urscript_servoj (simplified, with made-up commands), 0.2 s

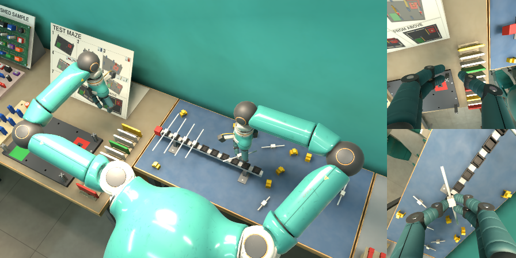R joints 145 59 -86 117 118 -84 50, 397 -55 145, -1 1 -100, 81 59 0, 7, tips 0 -13 145, 12 12 147, -12 10 146. L joints 131 123 -82 111 -71 106 -88, 362 486 169, 0 1 -100, -28 -96 -1, 24, tips 0 21 145, 12 -20 146, -12 -20 147. Torso joints 336. Base. Camera -244 -263 1262, 49 30 -82, 45 -89 -5
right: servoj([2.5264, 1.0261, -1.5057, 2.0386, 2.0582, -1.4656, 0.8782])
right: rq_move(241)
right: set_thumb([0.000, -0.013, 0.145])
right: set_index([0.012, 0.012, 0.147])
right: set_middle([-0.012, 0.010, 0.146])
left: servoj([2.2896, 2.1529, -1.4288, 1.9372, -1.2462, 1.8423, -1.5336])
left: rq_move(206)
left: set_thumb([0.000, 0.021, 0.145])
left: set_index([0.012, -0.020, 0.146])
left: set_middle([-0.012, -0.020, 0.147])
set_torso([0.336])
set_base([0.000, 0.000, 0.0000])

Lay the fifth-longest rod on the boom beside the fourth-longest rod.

right: servoj([2.4947, 0.8871, -1.4763, 1.9544, 2.0162, -1.4646, 0.6401])
right: rq_move(255)
right: set_thumb([0.000, -0.004, 0.142])
right: set_index([0.012, 0.004, 0.144])
right: set_middle([-0.012, 0.006, 0.144])
left: servoj([2.2900, 2.1538, -1.4287, 1.9369, -1.2453, 1.8421, -1.5343])
left: rq_move(205)
set_base([0.000, 0.000, 0.0001])
